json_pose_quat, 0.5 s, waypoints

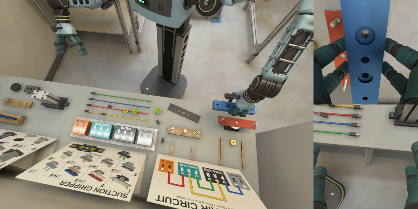R 447 -300 217, 58 34 -74, 50 -87 0, 112, tips 19 -66 131, 19 66 131, -19 66 131, -19 -66 131. L 239 548 140, 0 0 -100, -91 -41 0, 37, tips 19 26 130, 19 -27 131, -19 -27 131, -19 26 131. Base. Camera 616 373 803, -26 -22 -94, -55 84 -4
{"right": {"position": [0.447, -0.300, 0.217], "rotation": [0.094, -0.901, -0.242, -0.348], "gripper": 0.112, "thumb": [0.019, -0.066, 0.131], "index": [0.019, 0.066, 0.131], "middle": [-0.019, 0.066, 0.131], "ring": [-0.019, -0.066, 0.131]}, "left": {"position": [0.239, 0.548, 0.140], "rotation": [0.000, -0.840, 0.542, 0.001], "gripper": 0.037, "thumb": [0.019, 0.026, 0.130], "index": [0.019, -0.027, 0.131], "middle": [-0.019, -0.027, 0.131], "ring": [-0.019, 0.026, 0.131]}, "base": [0.000, 0.000, 0.000]}

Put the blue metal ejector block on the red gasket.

{"left": {"position": [0.260, 0.597, 0.129], "rotation": [0.005, -0.838, 0.546, 0.003], "gripper": 0.022, "thumb": [0.019, 0.002, 0.120], "index": [0.019, 0.012, 0.112], "middle": [-0.019, 0.011, 0.113], "ring": [-0.019, -0.010, 0.113]}}
